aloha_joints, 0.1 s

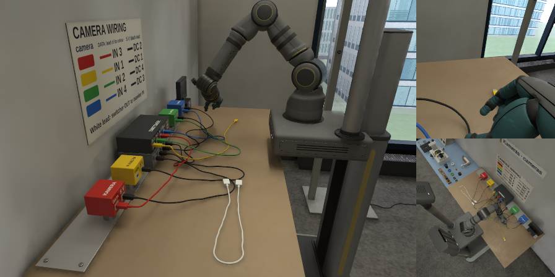R joints 24 37 28 115 109 -73 19, 432 -148 102, 40 -42 -82, -72 -70 0, 17, tips 13 18 104, 13 60 105, 5 36 62. Torso joints 593. Base. Camera 272 1054 495, 13 -90 -41, -99 -14 1
[0.413, 0.648, 0.493, 2.000, 1.894, -1.272, 0.333, 0.22, 0.013, 0.018, 0.104, 0.013, 0.060, 0.105, 0.005, 0.036, 0.062, 0.593, 0.000, 0.000, 0.000]

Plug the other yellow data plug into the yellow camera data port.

[0.444, 0.702, 0.456, 1.936, 1.999, -1.327, 0.399, 0.22, 0.013, 0.018, 0.104, 0.013, 0.061, 0.105, 0.005, 0.036, 0.062, 0.593, 0.000, 0.000, 0.000]
